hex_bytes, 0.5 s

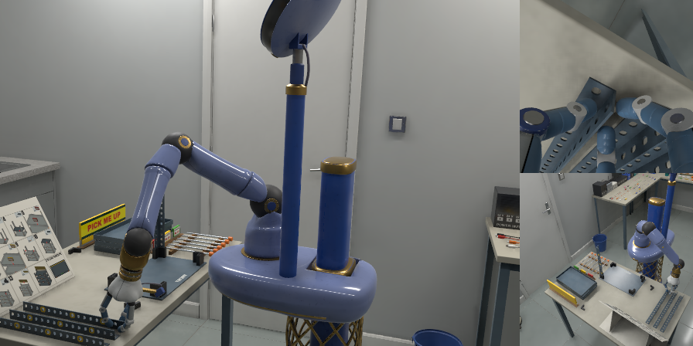R -365 716 1394, -25 97 8, -32 0 -95, 22, tips 0 -19 147, 17 9 146, -17 10 147. Base. Camera 738, 1 20 98, 100 -3 0

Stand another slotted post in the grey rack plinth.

800800800800800800F3F8008748007B17DA80285C7CA802800800800
